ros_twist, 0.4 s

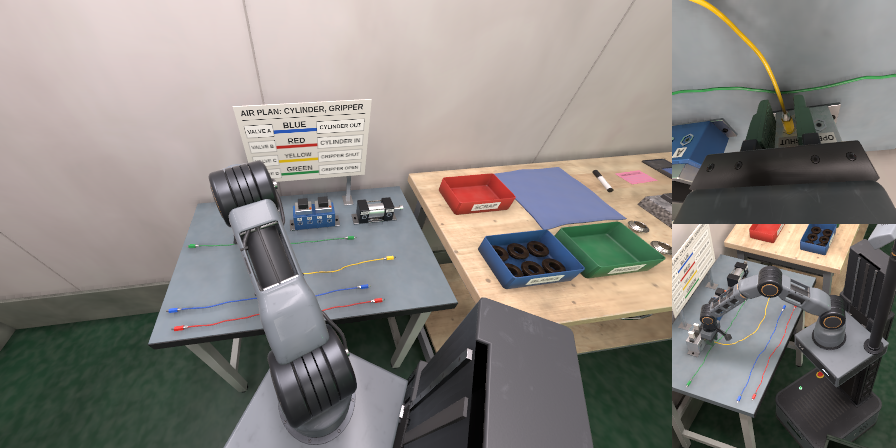R 487 -339 52, 4 -6 -100, 84 54 0, 26. Base. Head -65 46. Camera -27 93 722, 29 -63 -72, -91 -42 0

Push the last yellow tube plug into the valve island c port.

twist: {linear: {x: -0.001, y: 0.001, z: 0.006}, angular: {x: 0.00, y: 0.00, z: 0.00}}
gripper: {position: 0.026}
cmd_vel: {linear: {x: 0.000, y: 0.000}, angular: {z: 0.002}}
head: {pan: 0.00, tilt: 0.00}
